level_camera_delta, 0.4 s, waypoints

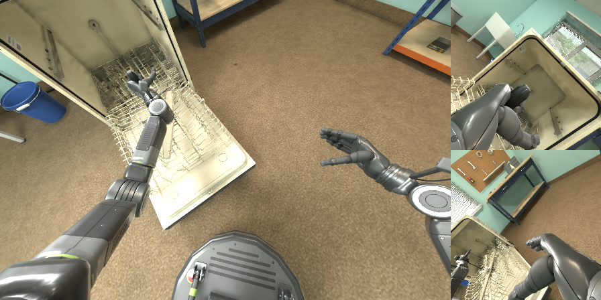R 248 426 191, -93 24 28, 32 15 94, 96, tips 15 -12 123, 21 106 124, 4 106 125, -13 107 122, -28 104 102. L -383 386 543, -1 -5 100, 100 7 1, 23, tips 14 0 124, 20 -39 67, 5 -38 67, -9 -38 59, -17 -30 69. Camera 800, -10 91 41, 99 11 0

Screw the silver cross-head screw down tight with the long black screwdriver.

R500500500500500500500t500500500i500500500m500500500r500500500l500500500 L470499493501444500502t499500501i500498496m500497496r500498497l501500500
